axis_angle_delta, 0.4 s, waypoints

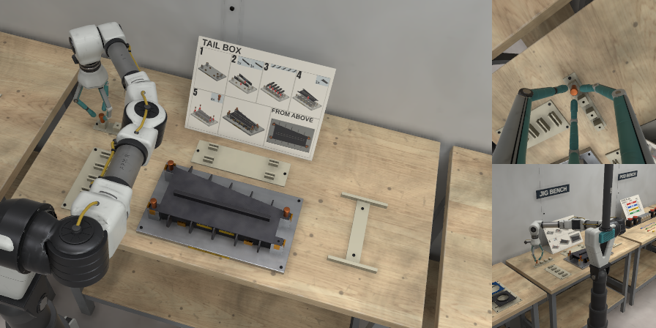R 642 88 69, 0 0 -100, 48 -88 0, 28, tips 0 -21 200, 18 10 200, -18 10 199. Base. Camera -379 -578 1446, 57 11 -81, 27 -96 6

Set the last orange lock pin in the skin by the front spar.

position: 0.0 -0.1 -2.1; thumb: 0.0 0.0 0.0; index: 0.0 0.0 -0.1; middle: 0.0 0.0 0.0
base: 0.0 0.0 0.0
